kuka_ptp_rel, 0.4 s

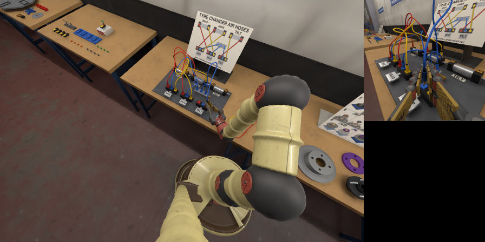R joints 4 3 63 115 149 79 -2, 540 109 124, 87 46 -20, 47 -88 3, 12. Torso joints 246. Base. Camera 34 202 855, 41 8 -91, 18 -98 0

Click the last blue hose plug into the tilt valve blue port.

PTP_REL {A1 -2.16, A2 3.69, A3 1.07, A4 -4.14, A5 2.21, A6 0.62, A7 -0.29}
GRIP(0.0)
